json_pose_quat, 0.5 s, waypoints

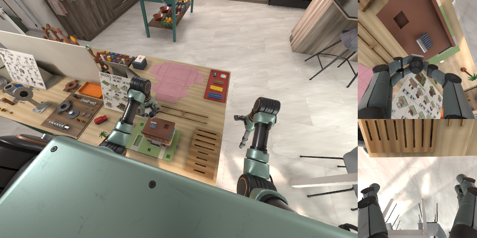R 506 -223 243, -1 0 -100, 100 4 -1, 126, tips 0 -86 139, 12 84 140, -12 85 140. L 467 305 244, 0 0 -100, -79 61 0, 17, tips 0 17 145, 12 -18 146, -12 -16 146. Base. Camera 119 21 888, 49 15 -86, 30 -96 0
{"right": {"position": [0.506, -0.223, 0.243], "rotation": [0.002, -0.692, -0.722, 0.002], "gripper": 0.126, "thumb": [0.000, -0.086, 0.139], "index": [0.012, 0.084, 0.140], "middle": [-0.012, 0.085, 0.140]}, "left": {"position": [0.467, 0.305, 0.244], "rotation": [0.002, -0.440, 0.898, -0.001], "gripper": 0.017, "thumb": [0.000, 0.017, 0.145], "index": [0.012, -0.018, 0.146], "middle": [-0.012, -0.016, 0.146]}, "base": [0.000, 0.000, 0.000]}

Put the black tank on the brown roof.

{"right": {"position": [0.505, -0.223, 0.243], "rotation": [0.002, -0.692, -0.722, 0.001], "middle": [-0.012, 0.084, 0.140]}, "left": {"position": [0.449, 0.213, 0.226], "rotation": [-0.001, -0.712, 0.702, -0.001], "gripper": 0.003, "thumb": [0.000, -0.001, 0.137], "index": [0.012, -0.004, 0.141], "middle": [-0.012, -0.003, 0.141]}}
